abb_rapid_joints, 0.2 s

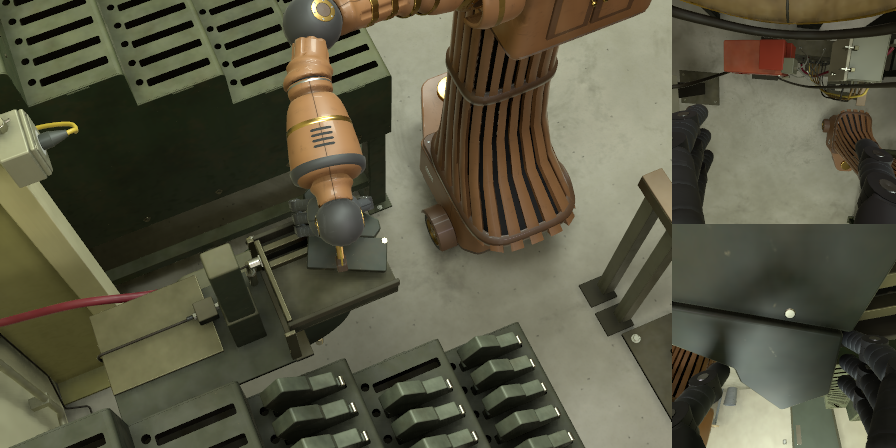R joints -17 112 79 115 -110 90, 343 -636 1203, -52 10 -85, -18 -98 -1, 99, tips 0 -59 145, 23 58 146, 0 58 146, -23 58 146. L joints 21 114 72 -70 108 -107, 358 687 1429, 17 0 -99, 0 -100 0, 126, tips 0 76 145, 23 -74 147, 0 -74 147, -23 -74 147. Torso joints 830. Camera 1061 -842 2698, -41 12 -90, 38 92 -5
T_ROB_R: MoveAbsJ [-16.8,111.9,78.9,114.6,-109.7,89.6], vmax, fine, tool0;
T_ROB_R: g_MoveTo 99.3;
T_ROB_R: Set_thumb [0.0,-59.2,144.7];
T_ROB_R: Set_index [23.0,57.8,146.2];
T_ROB_R: Set_middle [0.0,57.8,146.1];
T_ROB_R: Set_ring [-23.0,57.6,146.2];
T_ROB_L: MoveAbsJ [21.4,114.4,72.0,-70.2,108.4,-107.3], vmax, fine, tool0;
T_ROB_L: g_MoveTo 126.1;
T_ROB_L: Set_thumb [0.0,75.7,144.9];
T_ROB_L: Set_index [23.0,-74.1,146.5];
T_ROB_L: Set_middle [0.0,-74.1,146.5];
T_ROB_L: Set_ring [-23.0,-74.1,146.5];
Set_torso [830.1];

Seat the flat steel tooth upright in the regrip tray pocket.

T_ROB_R: MoveAbsJ [-16.8,111.8,78.8,114.6,-109.7,89.6], vmax, fine, tool0;
T_ROB_R: g_MoveTo 99.5;
T_ROB_R: Set_thumb [0.0,-58.9,144.9];
T_ROB_R: Set_index [23.0,58.2,146.1];
T_ROB_R: Set_middle [0.0,58.0,146.1];
T_ROB_R: Set_ring [-23.0,57.8,146.1];
T_ROB_L: MoveAbsJ [20.9,114.8,71.8,-69.8,108.1,-107.3], vmax, fine, tool0;
